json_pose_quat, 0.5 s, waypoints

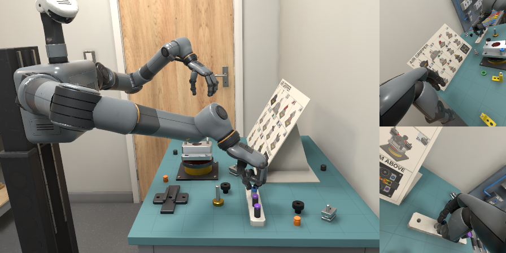R 676 -238 50, 0 0 -100, 97 -25 0, 0, tips 17 36 122, 24 54 123, 6 44 69, -13 40 62. L 515 292 221, 0 -1 -100, -91 43 0, 60, tips 17 -8 124, 27 -84 125, 6 -85 125, -16 -85 121. Base. Camera 595 -1046 467, -10 95 -28, 99 9 -6
{"right": {"position": [0.676, -0.238, 0.050], "rotation": [0.000, -0.792, -0.611, -0.002], "gripper": 0.000, "thumb": [0.017, 0.036, 0.122], "index": [0.024, 0.054, 0.123], "middle": [0.006, 0.044, 0.069], "ring": [-0.013, 0.040, 0.062]}, "left": {"position": [0.515, 0.292, 0.221], "rotation": [0.002, 0.536, -0.844, 0.002], "gripper": 0.060, "thumb": [0.017, -0.008, 0.124], "index": [0.027, -0.084, 0.125], "middle": [0.006, -0.085, 0.125], "ring": [-0.016, -0.085, 0.121]}, "base": [0.000, 0.000, 0.000]}

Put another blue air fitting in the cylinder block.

{"right": {"position": [0.676, -0.240, 0.049], "rotation": [0.000, -0.792, -0.610, -0.001], "gripper": 0.017, "thumb": [0.017, 0.023, 0.124], "index": [0.026, 0.070, 0.125], "middle": [0.006, 0.044, 0.074], "ring": [-0.013, 0.040, 0.067]}, "left": {"position": [0.515, 0.292, 0.222], "gripper": 0.059, "thumb": [0.017, -0.009, 0.124], "index": [0.027, -0.085, 0.125]}, "base": [0.000, 0.000, -0.001]}
